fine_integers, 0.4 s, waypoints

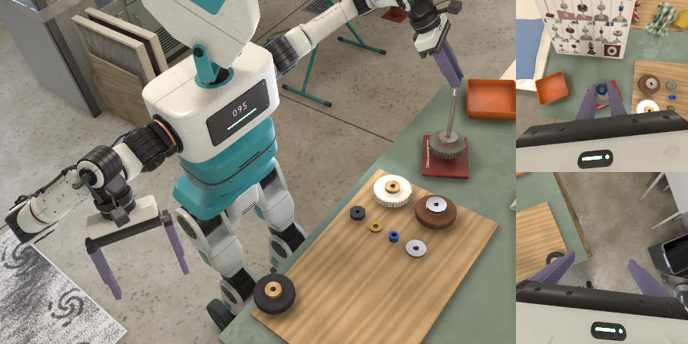R 367 -442 340, 31 -14 -94, -42 -91 0, 128. L 472 470 307, 47 17 -87, 34 -94 0, 24. Camera 982 -548 1166, -57 39 -72, 68 72 -15
36733,-44244,33958,29524,-6495,5204,12800,47209,46981,30667,-29057,-5171,-7817,2447

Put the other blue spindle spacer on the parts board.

36734,-44279,33977,29527,-6497,5204,12800,47431,35762,30216,-29188,-4694,-7784,1874
